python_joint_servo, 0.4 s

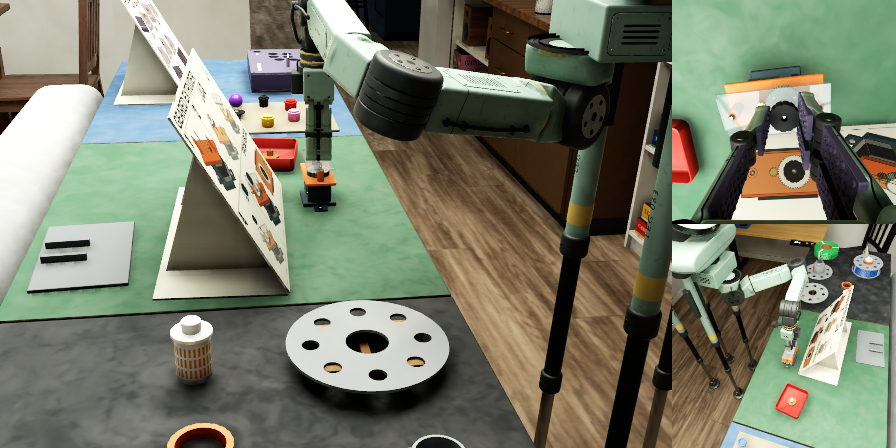R joints -38 101 75 119 73 98 101, 598 -162 105, 0 0 -100, 8 100 0, 25. Torso joints 617. Base. Camera 707 1137 549, -10 -90 -41, -99 10 1
arm.servo_j([-0.655, 1.760, 1.307, 2.071, 1.274, 1.707, 1.760])
arm.gripper.move(0.025)
torso.move(0.617)
base.move(0.000, 0.000, 0.000)

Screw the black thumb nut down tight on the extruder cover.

arm.servo_j([-0.642, 1.717, 1.282, 2.072, 1.299, 1.752, 2.705])
arm.gripper.move(0.040)
